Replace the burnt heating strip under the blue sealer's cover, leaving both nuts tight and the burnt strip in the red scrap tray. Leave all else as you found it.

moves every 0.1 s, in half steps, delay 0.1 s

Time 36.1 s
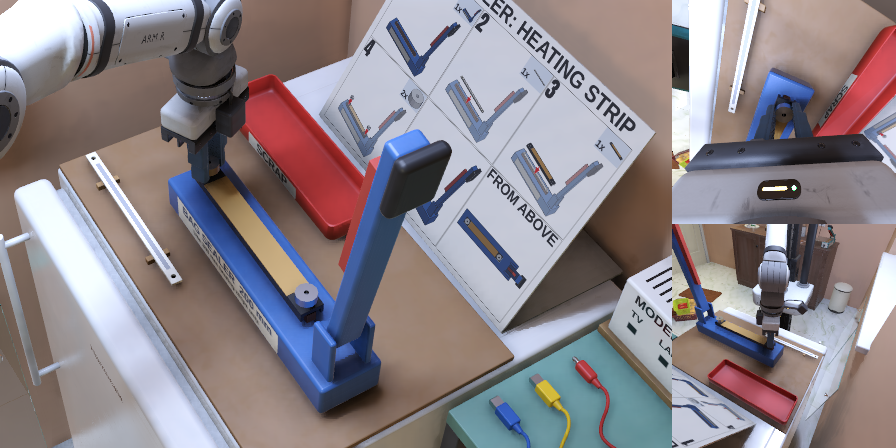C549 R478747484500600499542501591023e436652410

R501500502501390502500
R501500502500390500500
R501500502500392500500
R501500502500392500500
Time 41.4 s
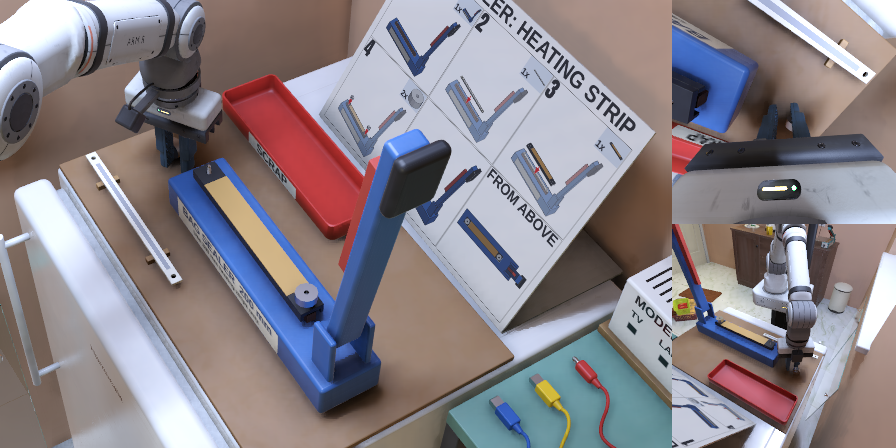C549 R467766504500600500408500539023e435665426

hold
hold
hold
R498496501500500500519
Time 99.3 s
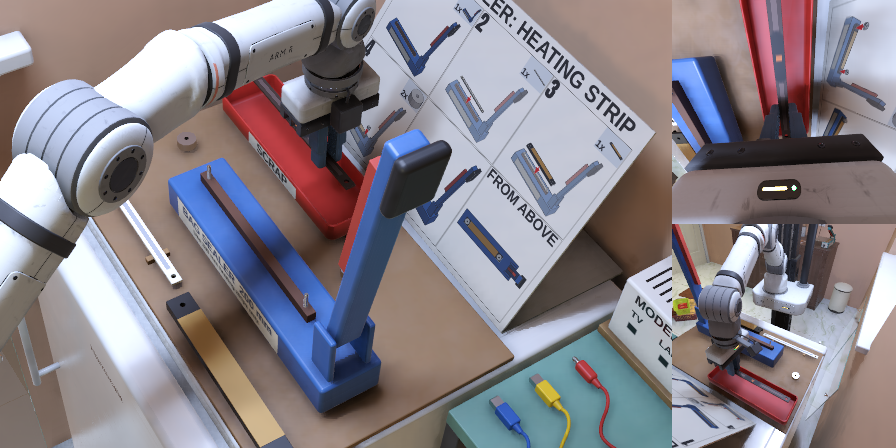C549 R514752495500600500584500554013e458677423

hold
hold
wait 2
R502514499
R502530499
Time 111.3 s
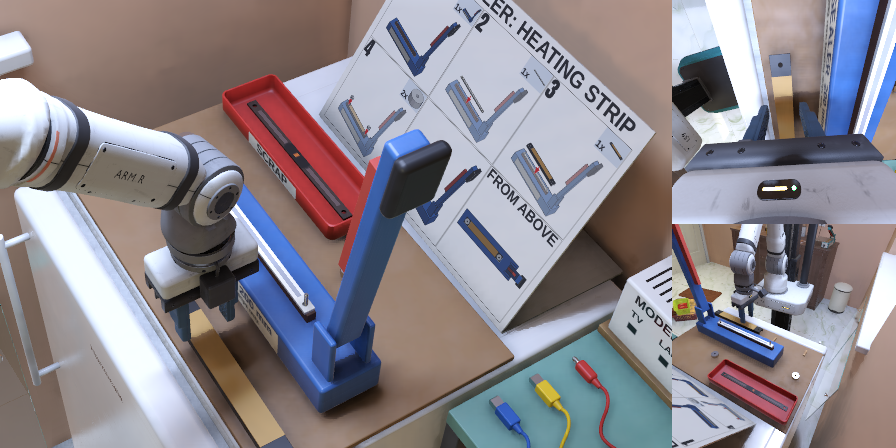C549 R481756433500600500585500553044e431638382

hold
R498512501
R498526501
R500538500
R500542500
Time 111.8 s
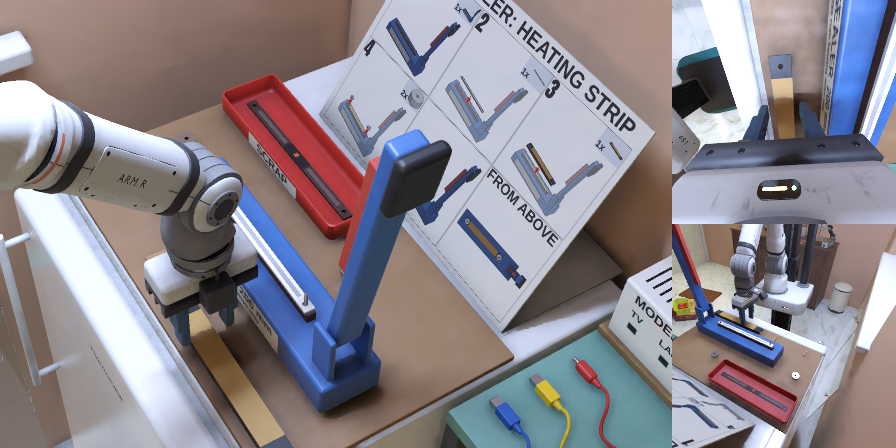C549 R481759434500600500585500553044e432638384

R500536500
R500524500
R499512498
hold
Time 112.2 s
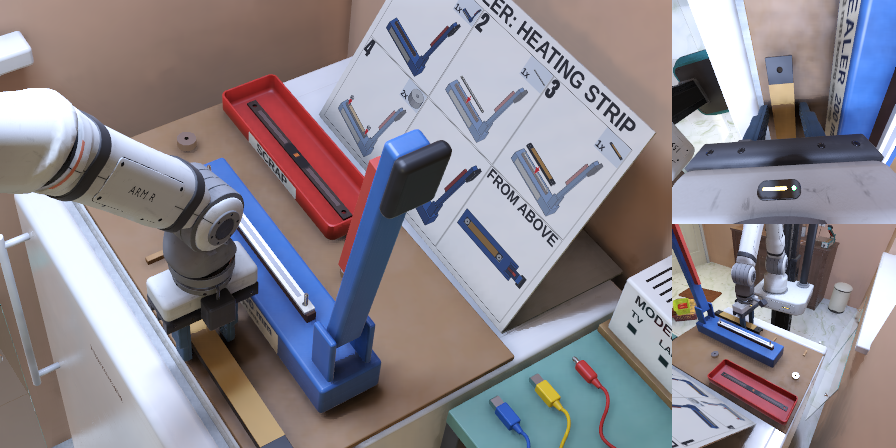C549 R480766434500600500585500553044e435640387

hold
R500498500500500500460
R500498500500500500460
R500500500500500500460
hold
R500500500500500500465
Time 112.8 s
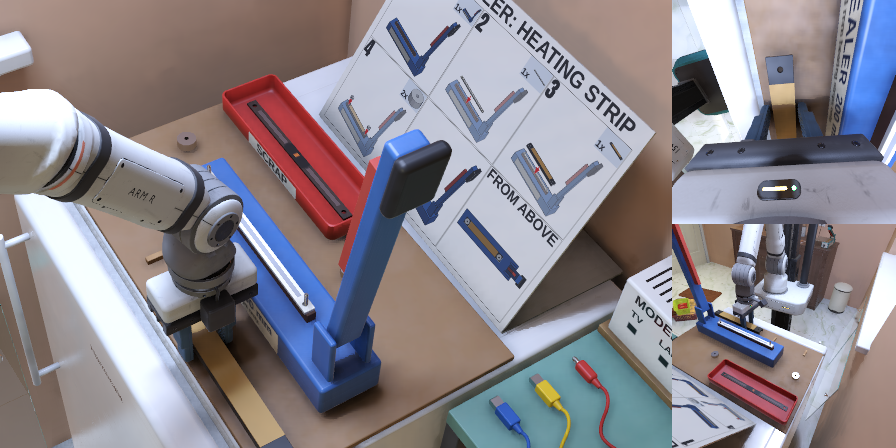C549 R480766433500600500585500553035e435641387

hold
hold
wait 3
R500486500
R499470503
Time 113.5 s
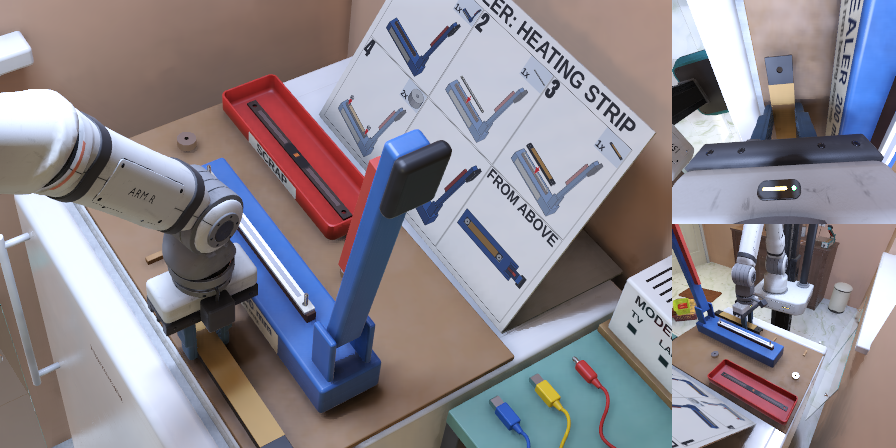C549 R480766433500600500585500553029e435641387

R492446514
R481432531
R466436555
R457452574
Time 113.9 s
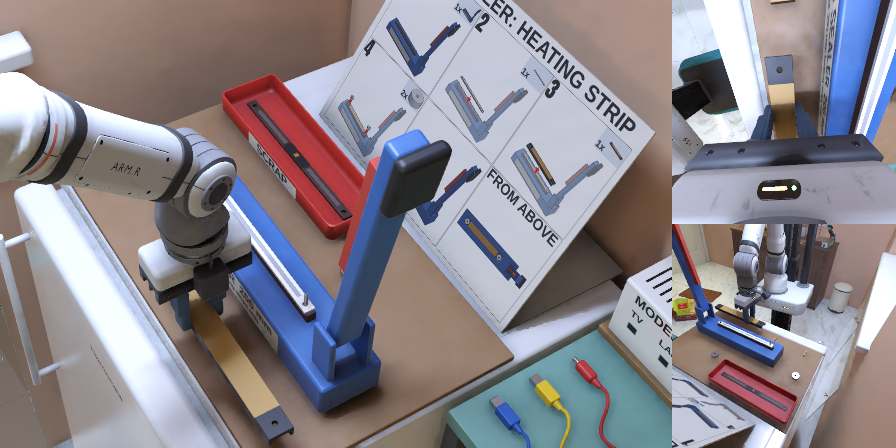C549 R478755438500600500585500553029e431638384

R462460590
R476458598
R507456597
R536458591
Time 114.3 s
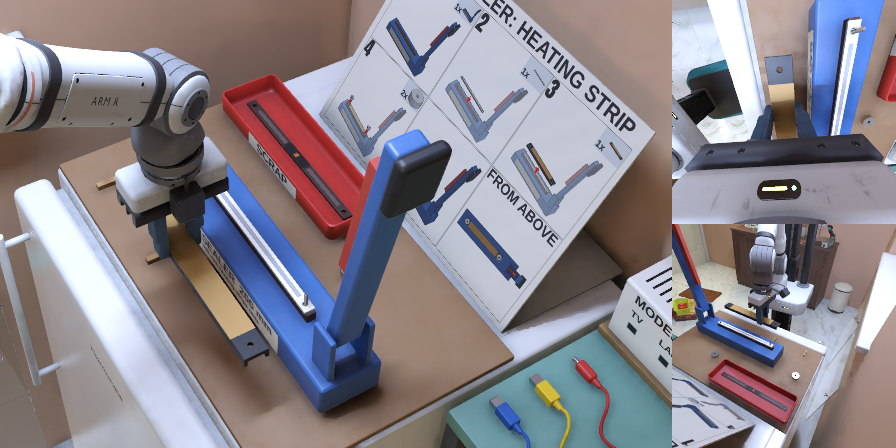C549 R472746457500600500585500553029e427639389

R558464577
R565474558
R551500536
R532522518
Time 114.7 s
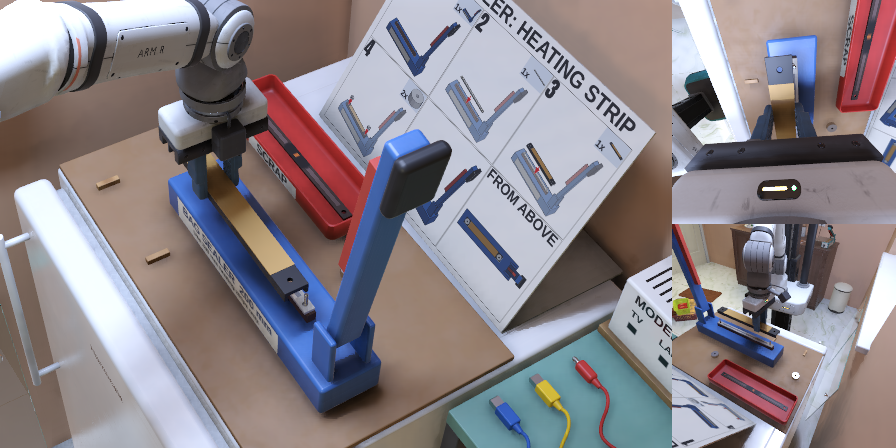C549 R483739471499600500585501553029e434645399

R513532506
R504528502
R500516500
R500504500
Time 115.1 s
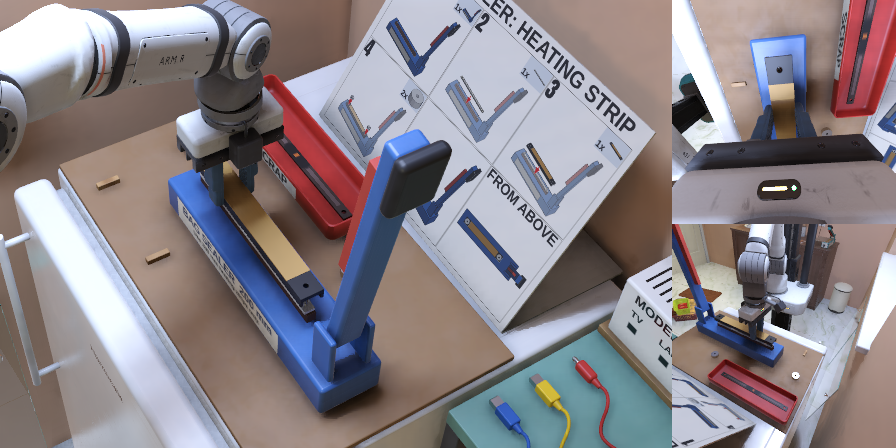C549 R486745473500600500585500553029e438648403

R499498498
hold
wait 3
R501500497
R501500494
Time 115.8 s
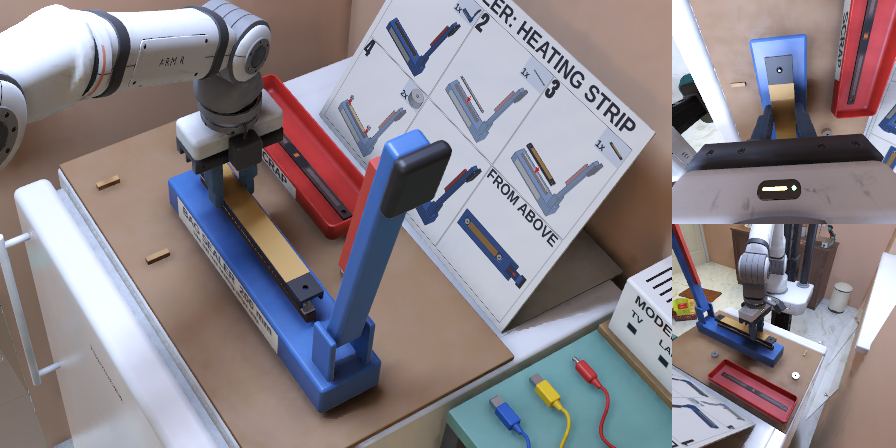C549 R486745473500600500585500553029e438648403

R501502494
R501506497
R501508497
R501508497
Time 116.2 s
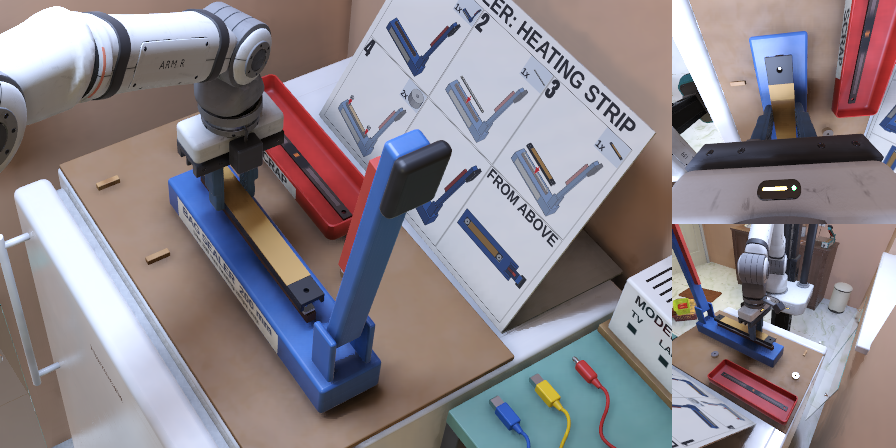C549 R486746472500600500585500553029e438648403

R499506498
R499506498
hold
hold
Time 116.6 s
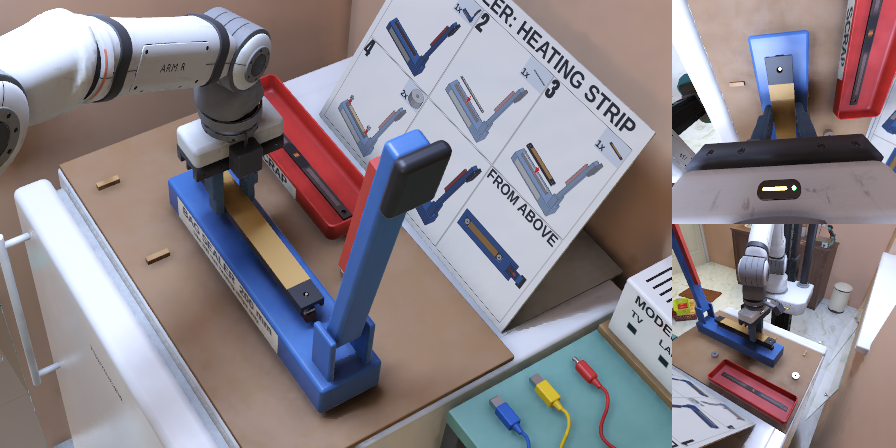C549 R486748472500600500585500553029e438649403

R502500499
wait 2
R501504497
R501510497
R501514497
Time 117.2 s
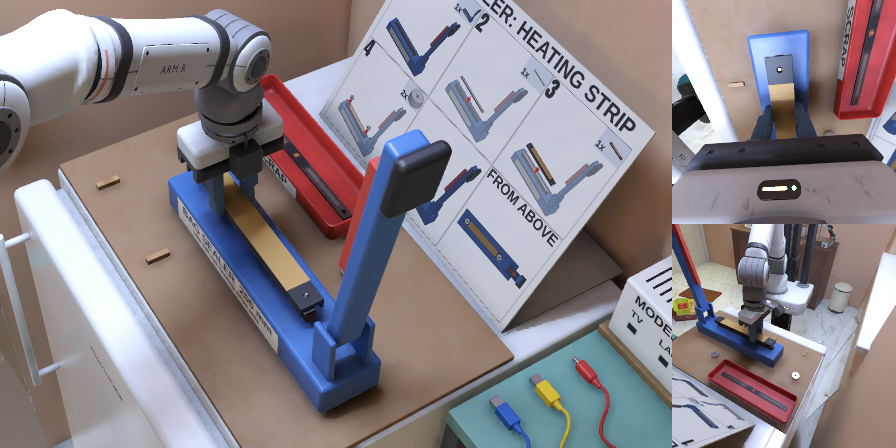C549 R486748472500600500585500553029e438649403

R502514499500500500515
R502510499
hold
hold
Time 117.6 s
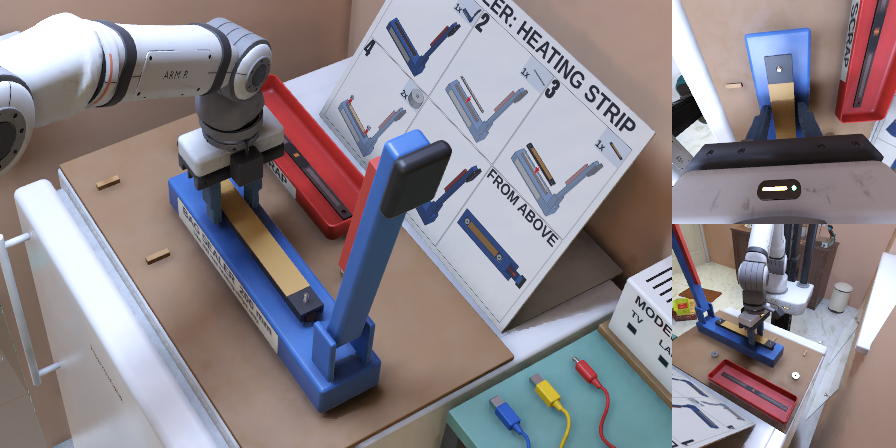C549 R486751472500600500584500554043e439649404

hold
hold
R500484500
R500470500
R500464500500494500503
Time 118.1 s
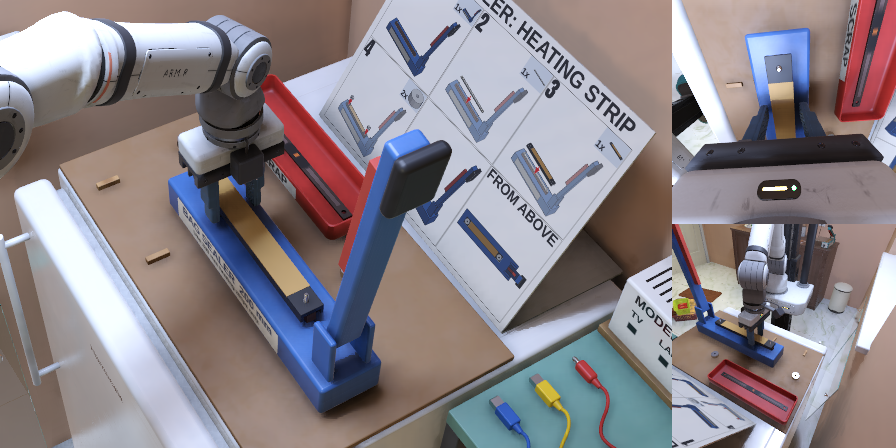C549 R486749472500600500584500554044e439649404

R497468502500484500500
R492472517500460500500
R484476538500436500495
R473490566500414500500
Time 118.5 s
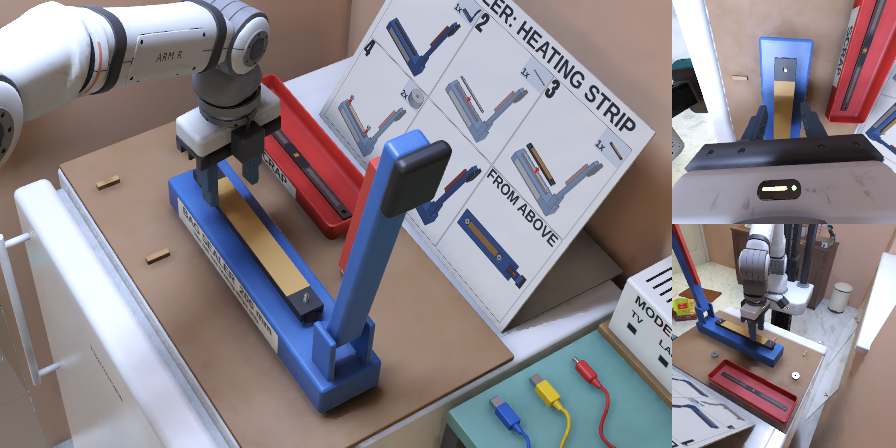C549 R485742474500600500572500569047e437648402

R465502588500400500500
R456508596500394500500
R455508594500392500500
R459506592500392500500
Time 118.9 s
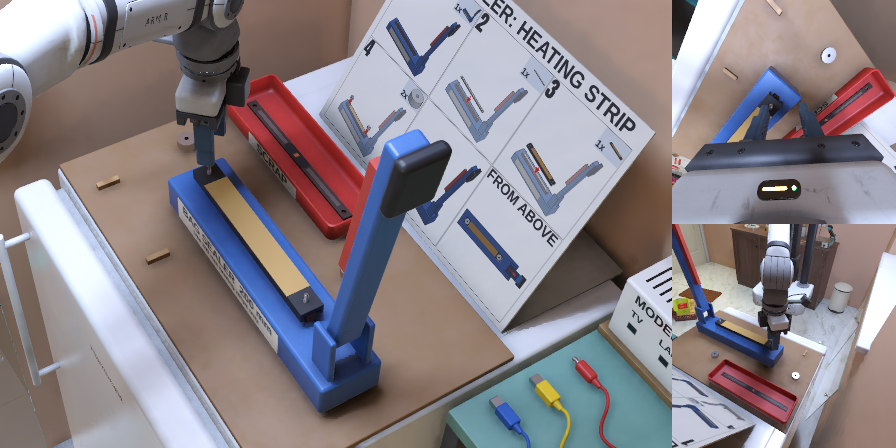C549 R478743492500600500509500600042e436654412

R462508590500392500500
R468522577500392500500
R474536561501392502500
R483552541501400502500
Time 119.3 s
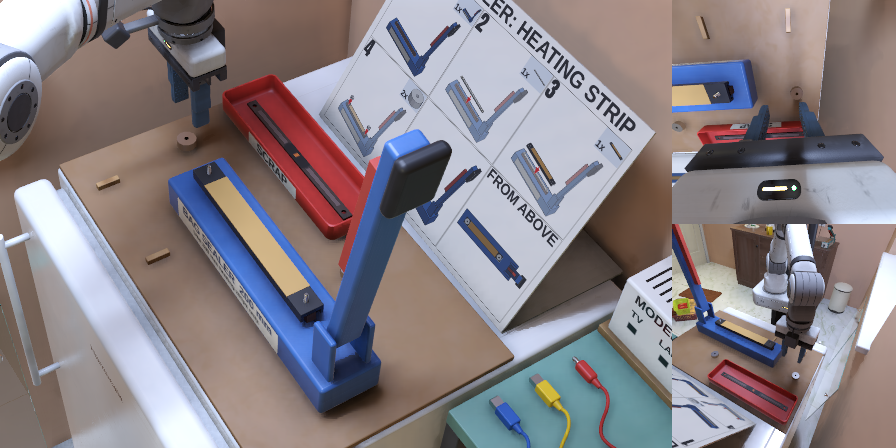C549 R470746509500600499437501577042e435664425

R492558524500414500500
R495548510502438499500
R498532504502462499500
R500516500500482500500
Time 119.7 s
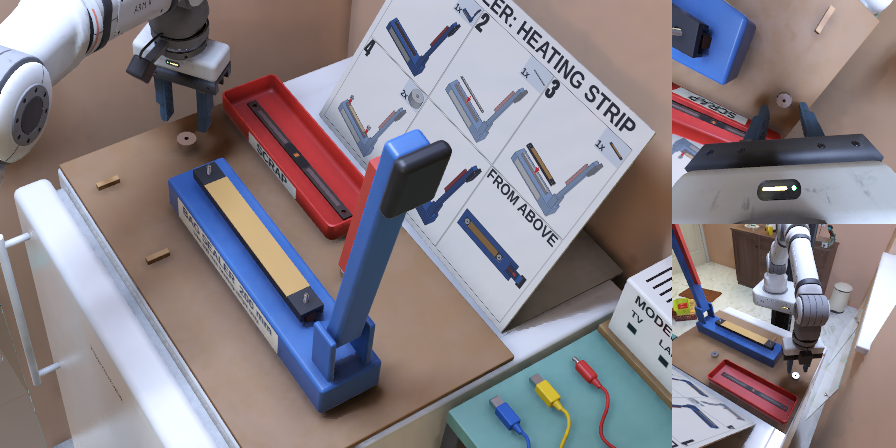C549 R469756514500600500406500533042e435671431

hold
hold
hold
hold
hold
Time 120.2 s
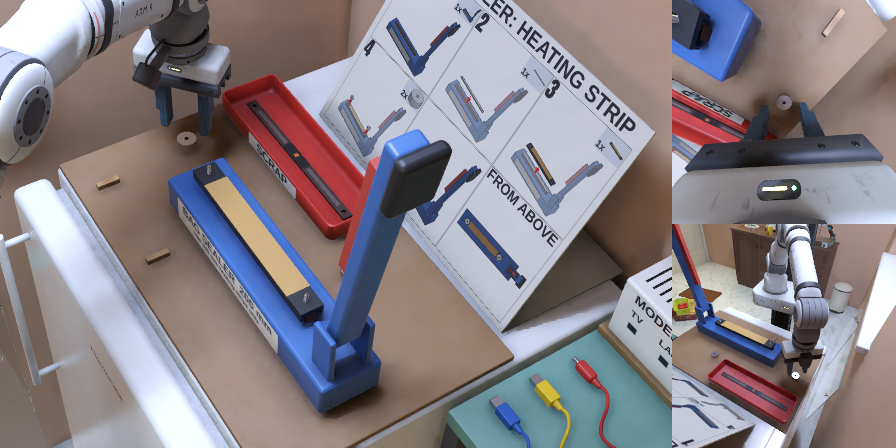C549 R469758514500600499404501528042e436672431

R499508498
R499520498
R500532500
R501534502
R500530500
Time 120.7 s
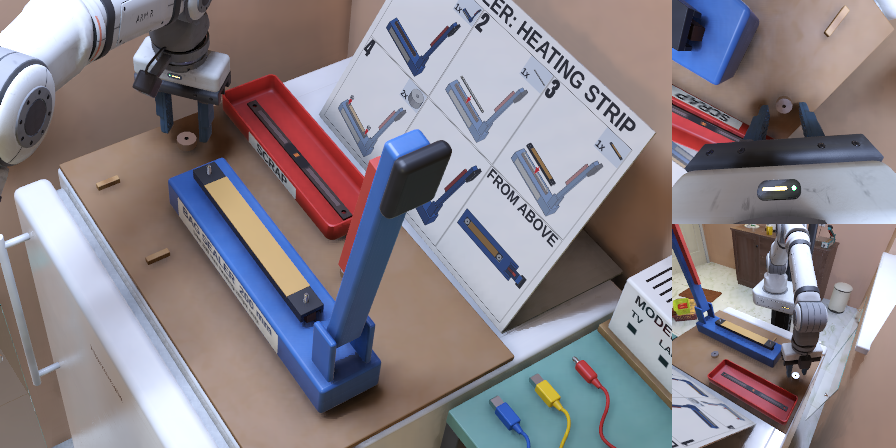C549 R469762513500600499404501528042e436673432

R499522498
hold
hold
R500500500
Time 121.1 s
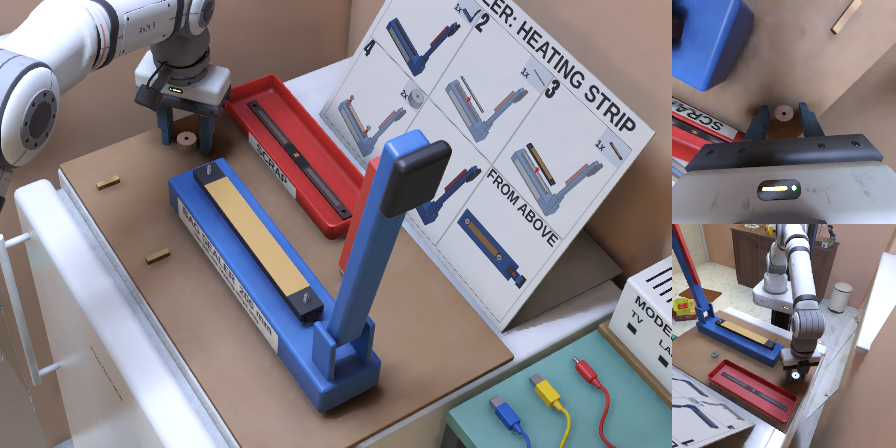C549 R469766513500600499404501528042e436674433

R500500500500500500460
R500500500500500500460
R500498500500500500460
R500498500500500500465
R500500500
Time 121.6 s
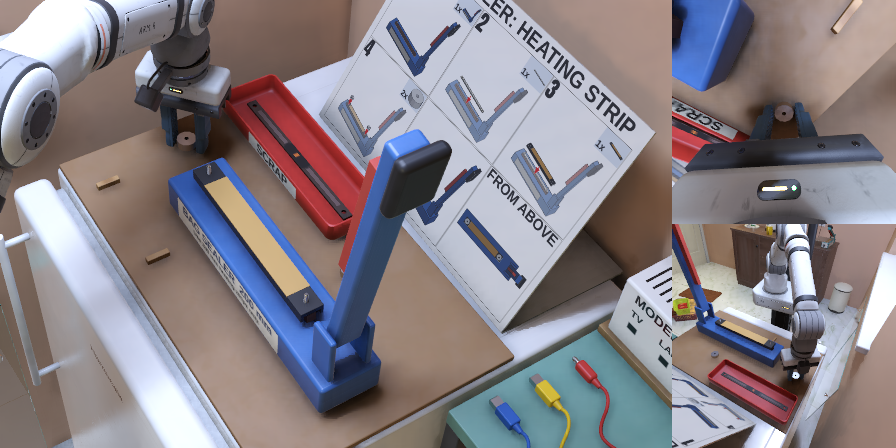C549 R469766513500600499404501528026e436674433

hold
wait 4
R499492498500498500500
R499482498500494500500
R500470500503478501500
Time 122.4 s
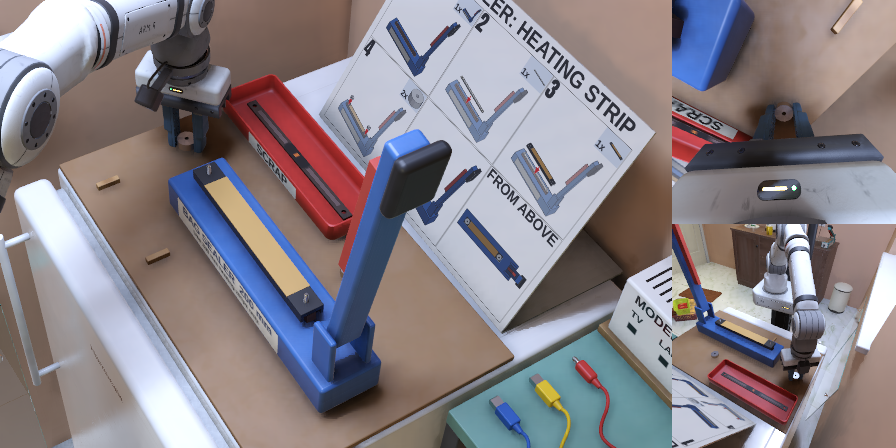C549 R469766513500600499404501528025e436674433

R502464499501460502500
R503452493500436500500
R503444489499418498500
R504440481500408500500
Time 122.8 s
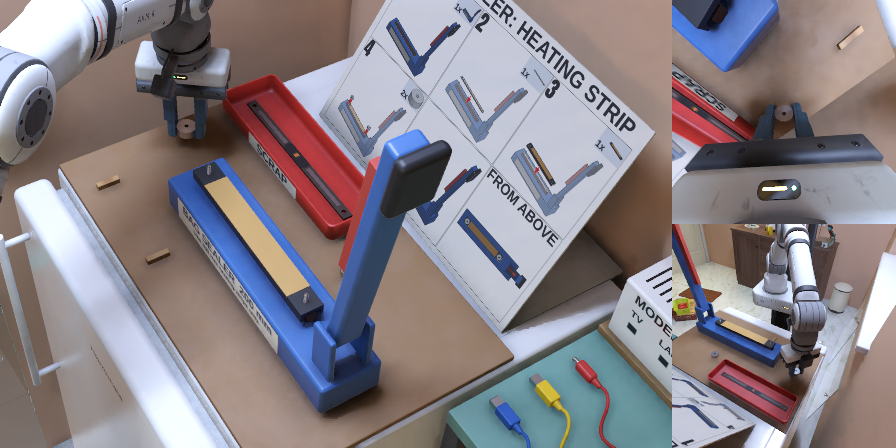C549 R469759513500600500400500501025e436671431

R508446471500404500500
R513454461500402500500
R514458451500400500500
R519464443500400500500
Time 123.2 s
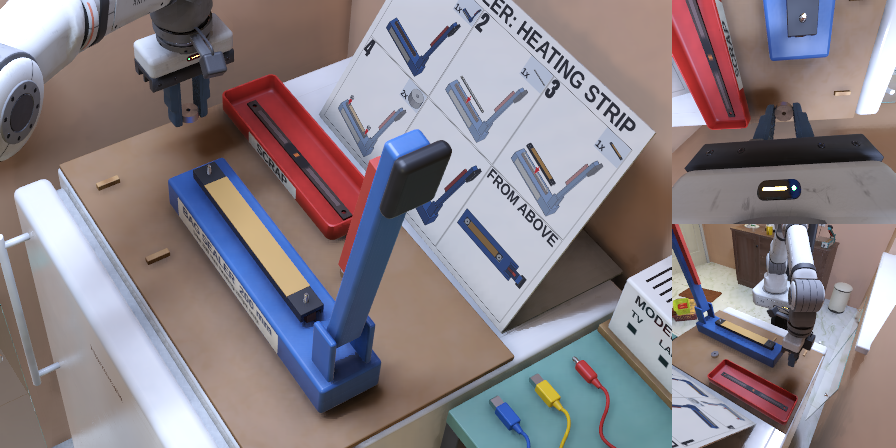C549 R471748508500600500422500438025e435664425

R521468440499402498500
R522472437499402498500
R522472437498402501500
R519474441498412501500
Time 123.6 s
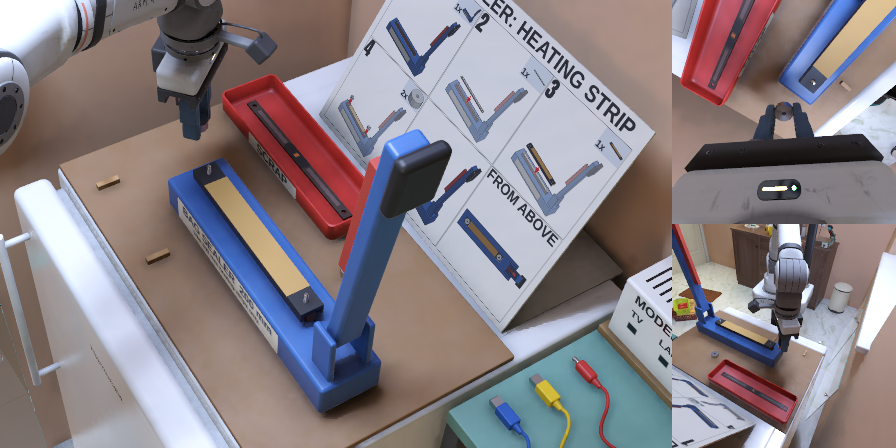C549 R475741495500600501482501402025e435655415

R516476450500424500500
R511482465500446500500
R508488476500466500500
R504494488499484498500
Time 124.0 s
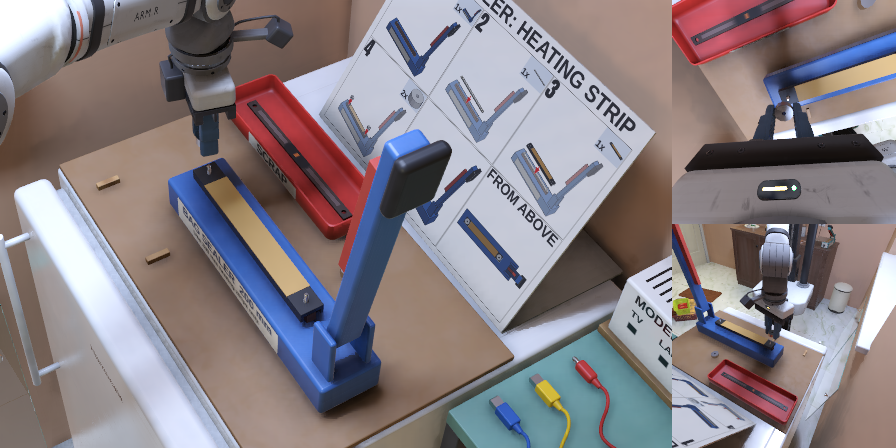C549 R478736485500600501535501406025e434650408

R501498497499494498500
hold
hold
hold
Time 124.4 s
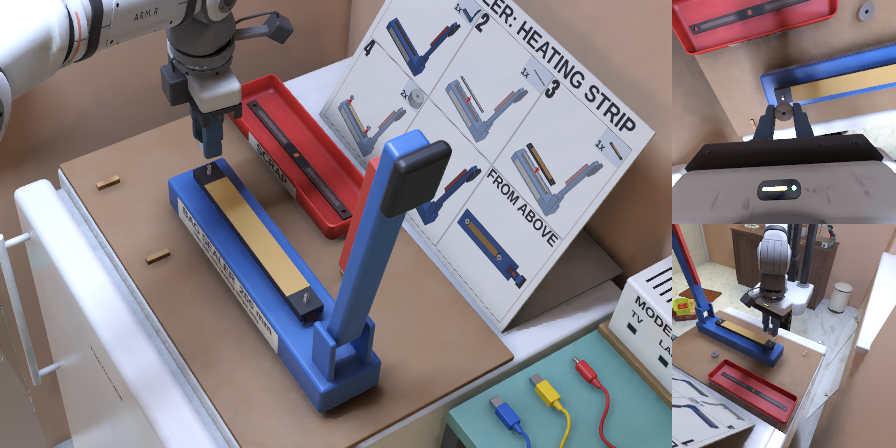C549 R479736484500600500542500409025e434649407

hold
R500514500
R501530502
R499538503
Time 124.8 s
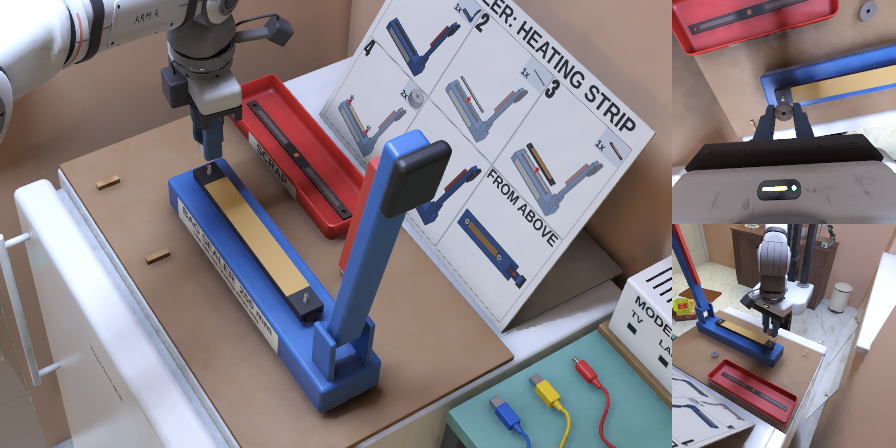C549 R479738484500600500542500409025e434649407

R499534503
R498520501
R500508500
hold
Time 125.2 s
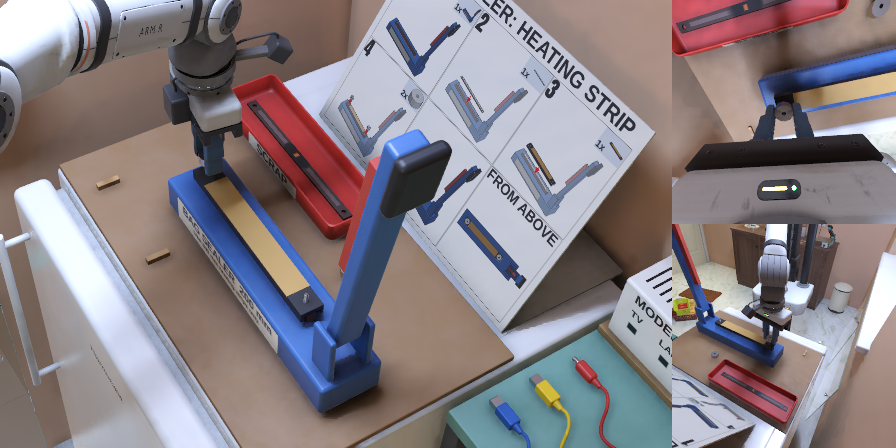C549 R479743484500600500542500409025e435651409

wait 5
R499500498
R499504498
R497508499
R498510501
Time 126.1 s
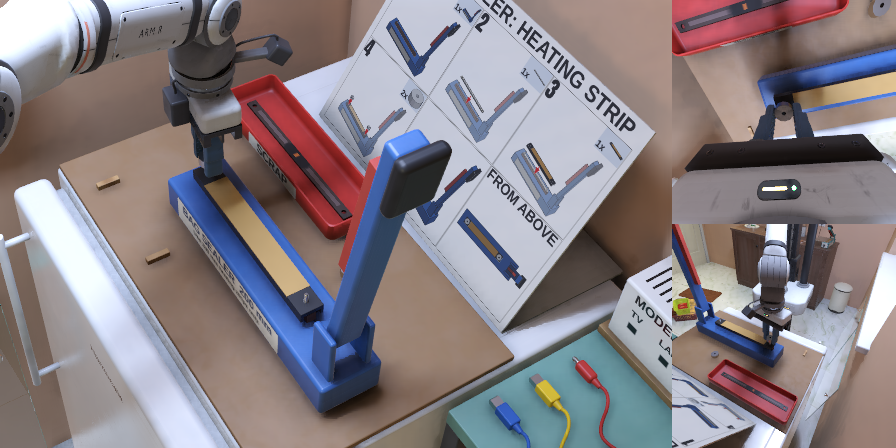C549 R479744484500600500542500409025e435651409

R500510500
R500510500
R500510500
hold
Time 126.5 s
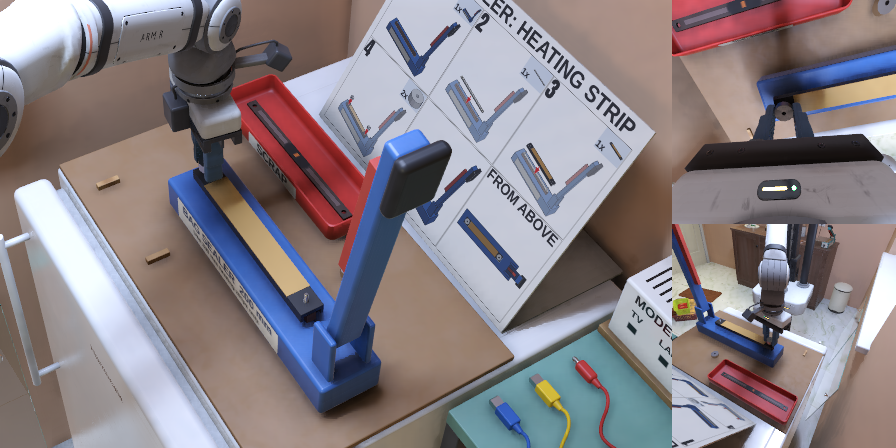C549 R478746484500600500542500409025e436652409

R500502500
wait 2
R500502500501542502500
R500502500501586502500
R500502500500608500500
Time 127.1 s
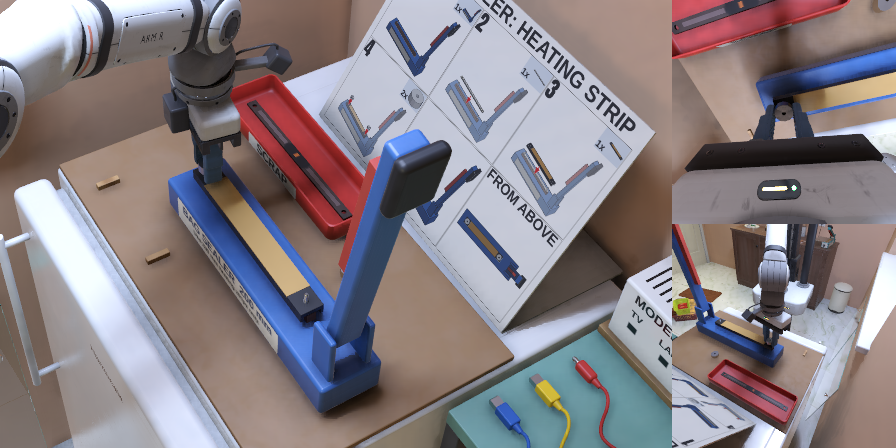C549 R478747484500600500533500405025e436652410

R499500498500610500500
R501500497500610500500
R501500497500610500500
R500500496500610500500
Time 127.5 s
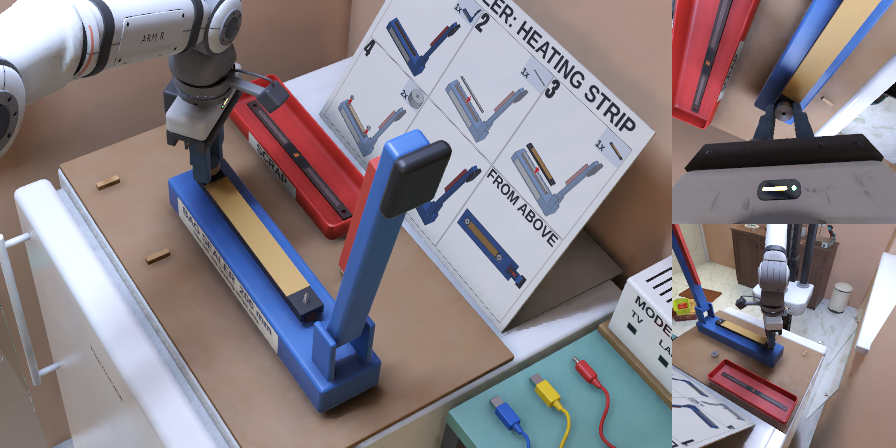C549 R478747484500600500457500409025e436652410

R500500496500610500500
R500500496500608500500
R498500497500608500500
R498500497500610500500
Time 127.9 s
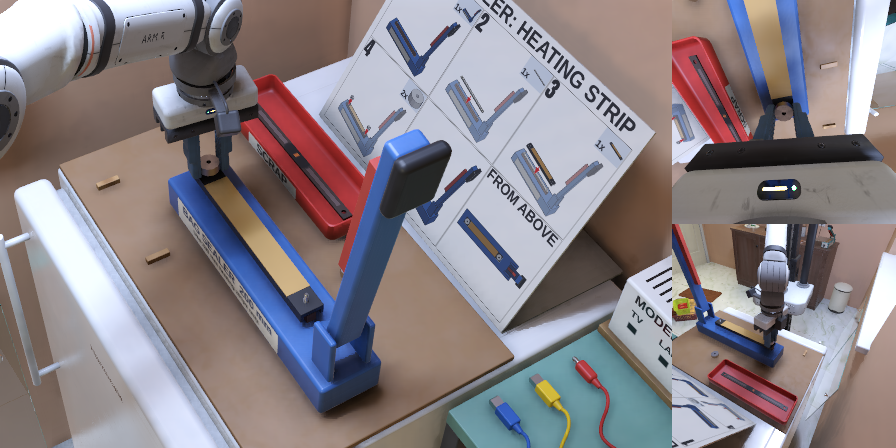C549 R479747484500600500406500465025e436652410

R497500495500610500500
R497500495500610500500
R497500495500610500500
R495500496498610501500
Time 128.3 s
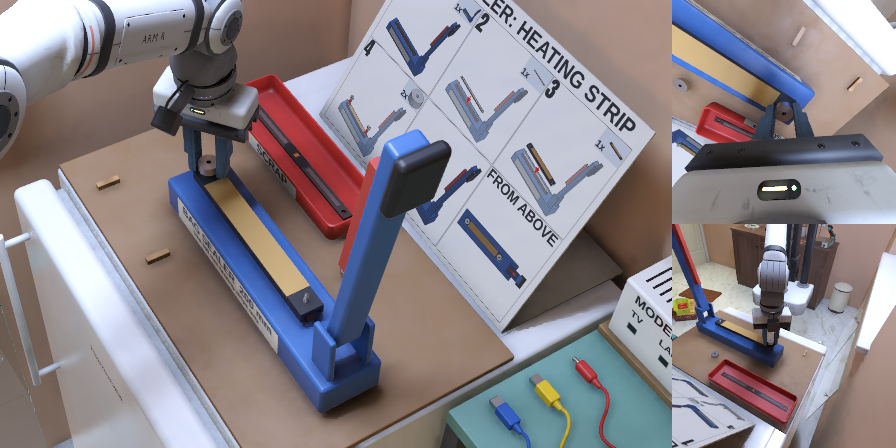C549 R479747484500600500409500541025e436652409

R495500496498610501500
R495500496499610503500
R495500496501610502500
R493500497500610500500
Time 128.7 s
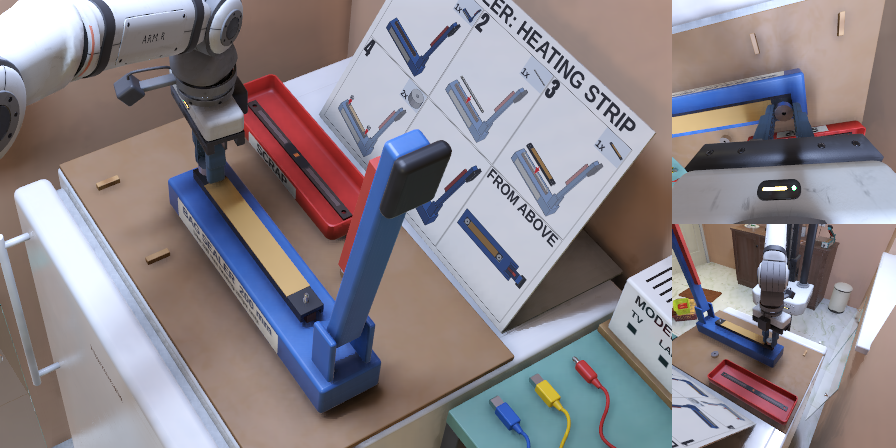C549 R479747484500600500464500593025e436652410

R494500499499608503500
R494500499501608502500
R494500499501610502500
R494500499501610502500
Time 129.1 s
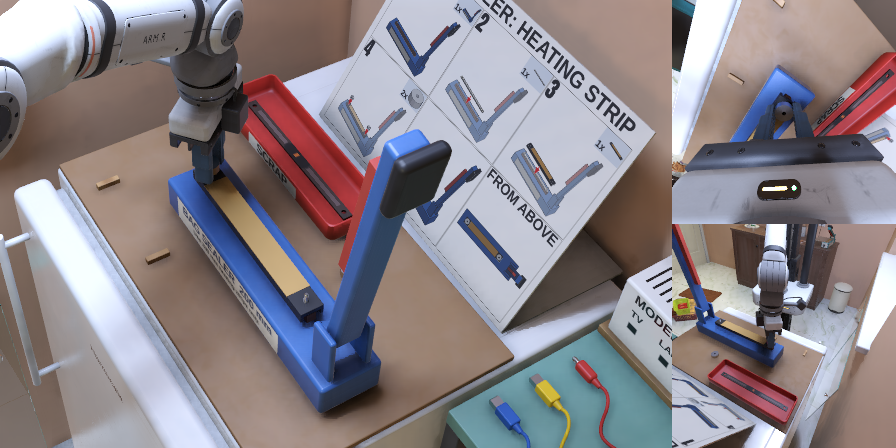C549 R479747484500600500540500592025e436652410

R494500499501610502500
R496500500501610502500
R496500500501610502500
R496500500500610500500
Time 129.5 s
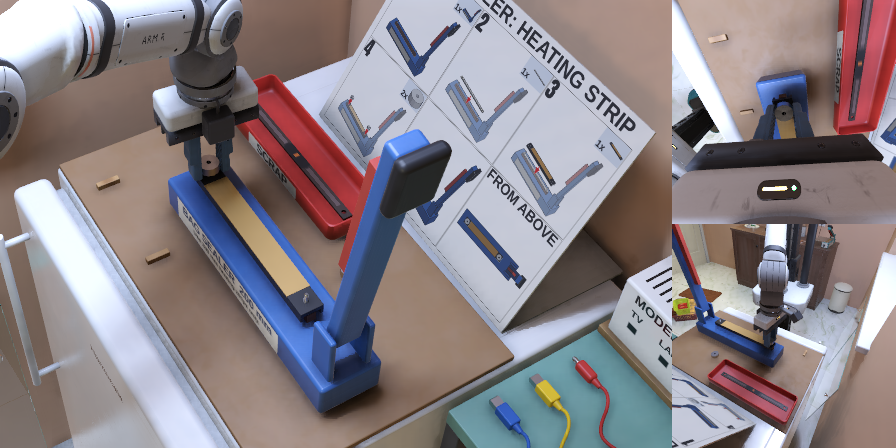C549 R479747484500600500593500537025e436652409

R496500500500602500500
R497500502501566502500
hold
R498500501500506500500
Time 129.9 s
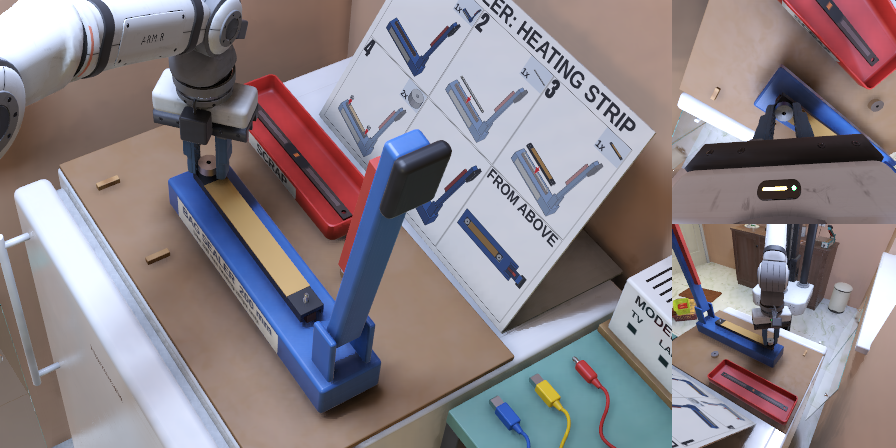C549 R478747484500600500596500472025e436652410

hold
hold
R498500501500500500515
R498500501500500500508
hold
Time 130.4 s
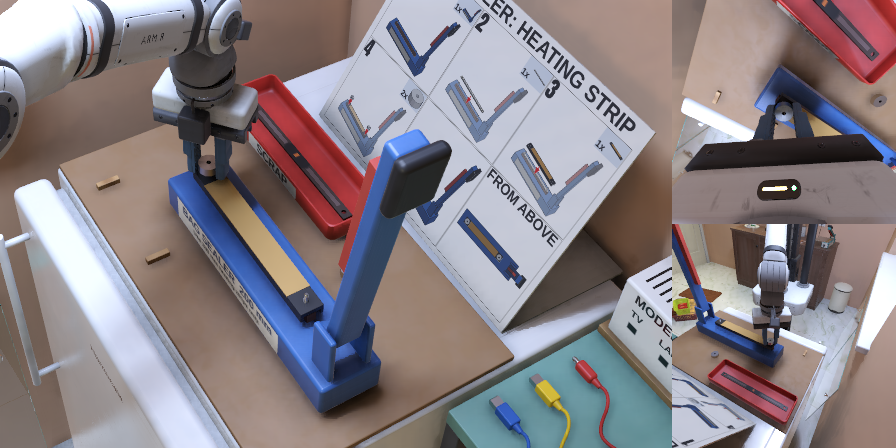C549 R478747484500600500595500470025e436652410

hold
R500500500500496500500
R500498500500484500500
R500498500500466500500
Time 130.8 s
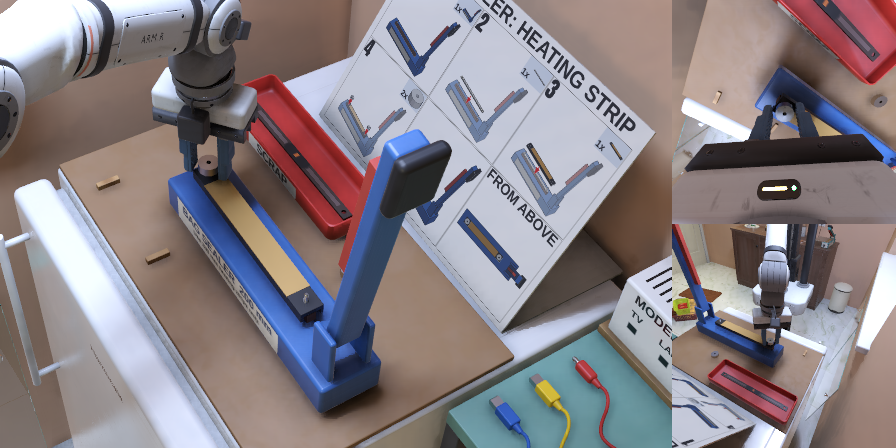C549 R478747484500600500596500470033e436652410

R500498500500434500500
R500500500500406500500
R500500500500394500500
R500500500500390500500
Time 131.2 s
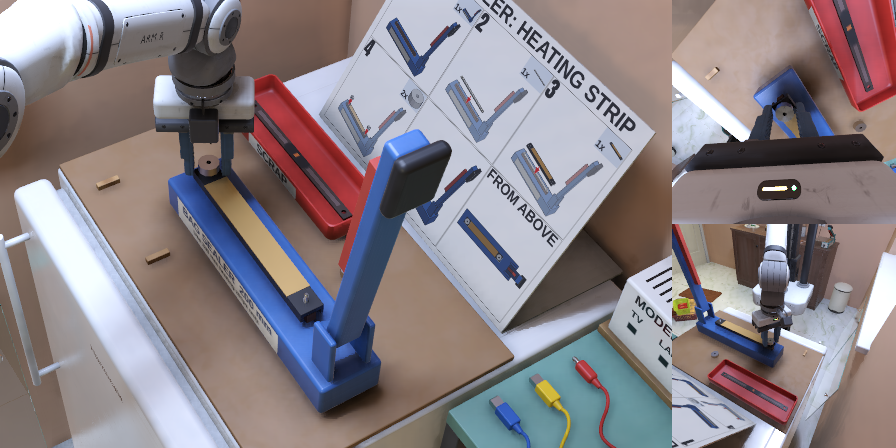C549 R478747484500600500599500514033e436652410

R500500500500390500500
R500500500500390500500
R499500498500390500500
R501498497500390500500
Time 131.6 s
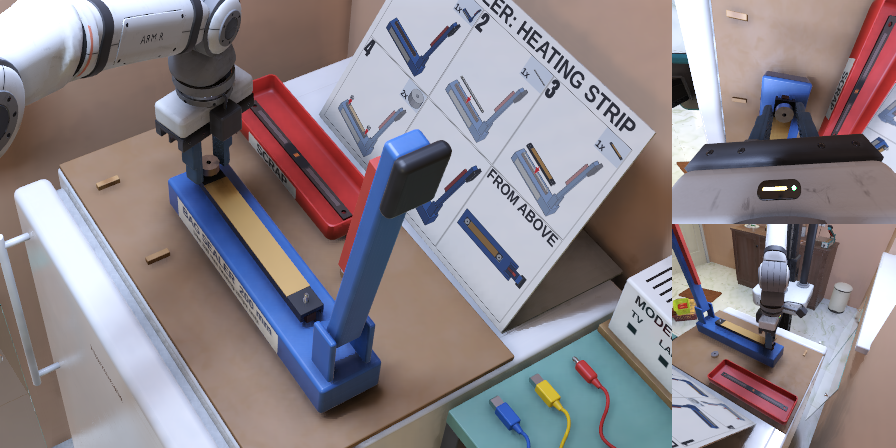C549 R478747484500600500560500580033e436652410

R502498499498390501500
R500500500498390501500
R498502501500390500500
R497500499500390500500
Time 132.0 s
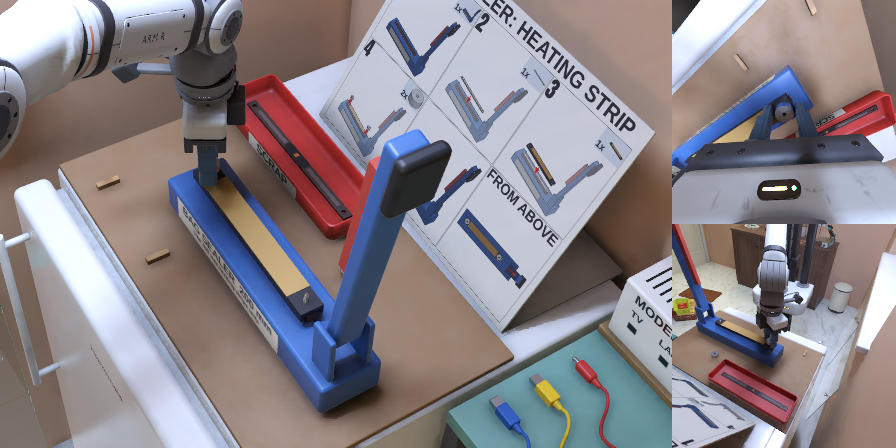C549 R478747484500600500486500599033e436652410

R500498500500390500500
R500500500500390500500
R500500500500390500500
R500498500500390500500
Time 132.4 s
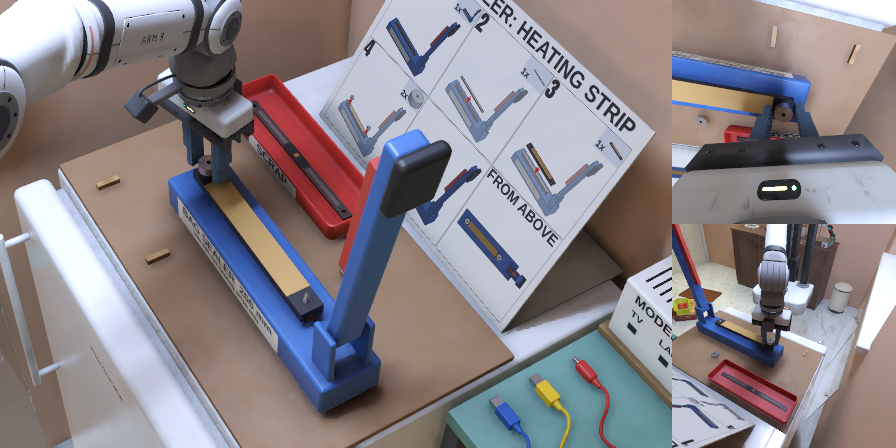C549 R478747484500600500420500559033e436652410

R500498500500390500500
R502500499500390500500
R502500499500390500500
R500500500500390500500
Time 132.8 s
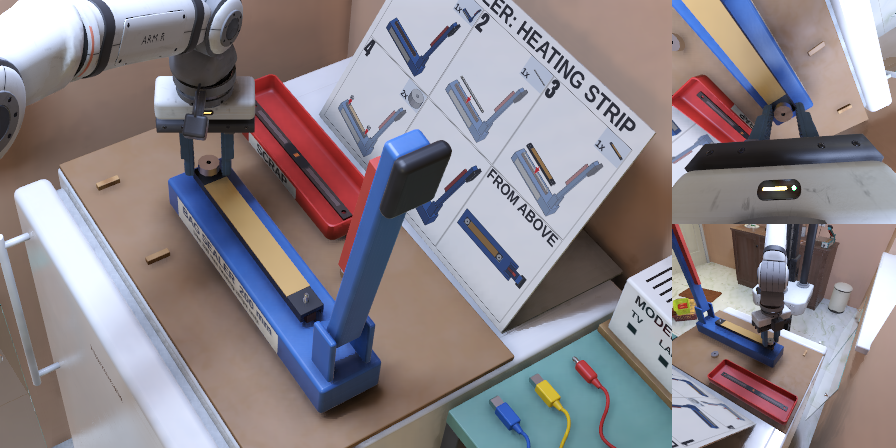C549 R479747484500600500401500485033e436652410

R500500500500390500500
R499498498500390500500
R499498498502390499500
R500498500502390499500
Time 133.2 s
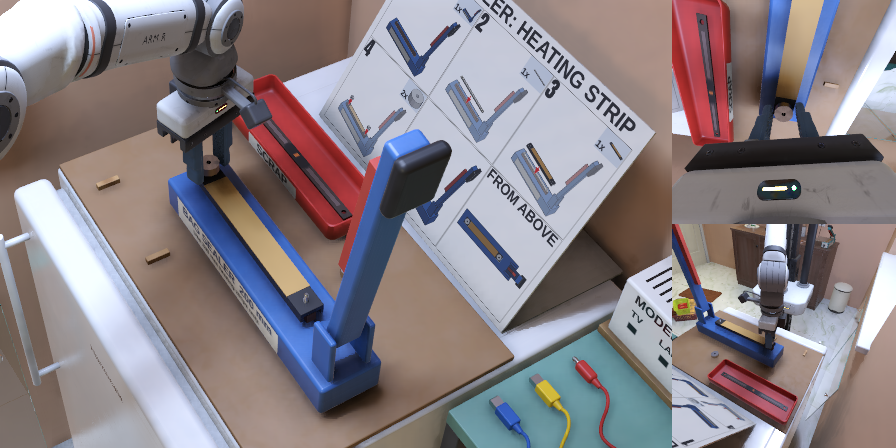C549 R479747484500600500441500419033e436652410

R500500500500390500500
R500500500500398500500
R500500500500434500500
hold
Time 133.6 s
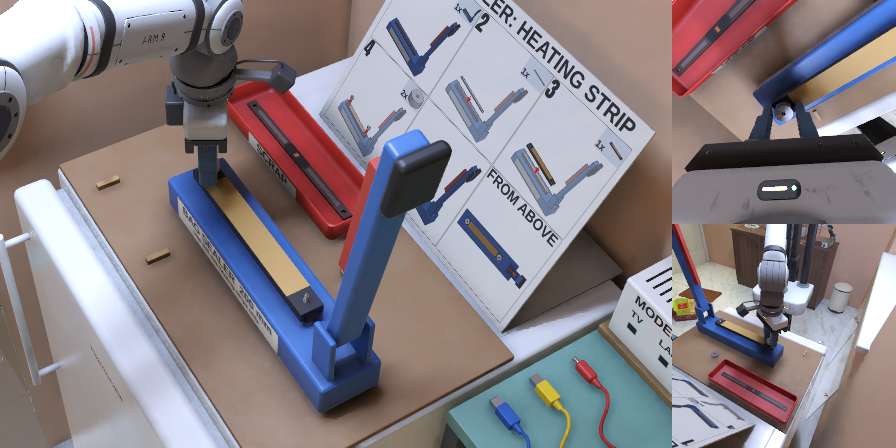C549 R479747484500600500515500401033e436652410

R500500500500496500500
R500500500500500500467
hold
hold
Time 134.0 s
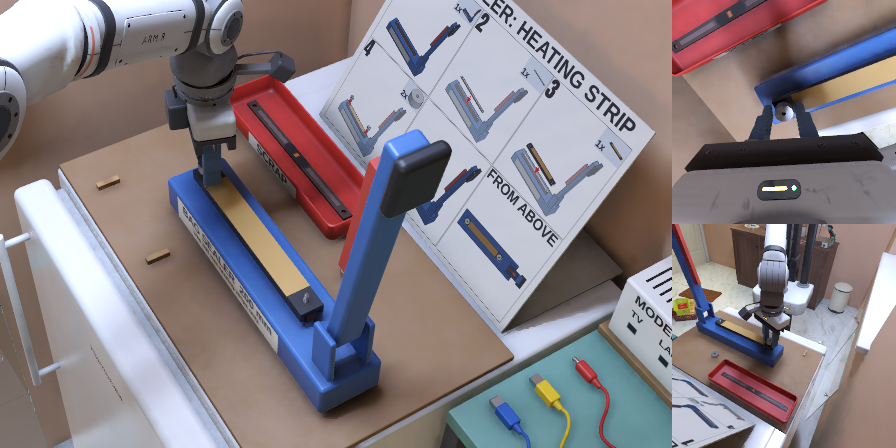C549 R479747484500600500526500403033e436652410

hold
hold
hold
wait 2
R499500498500544500500
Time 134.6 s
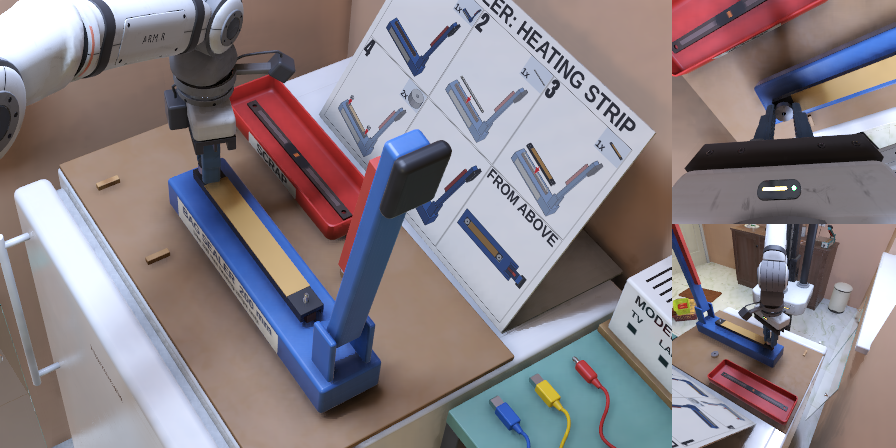C549 R479747484500600500526500403024e436652410

R500500500500590500500
R500500500500612500500
R500500500500614500500
R499500498500614500500
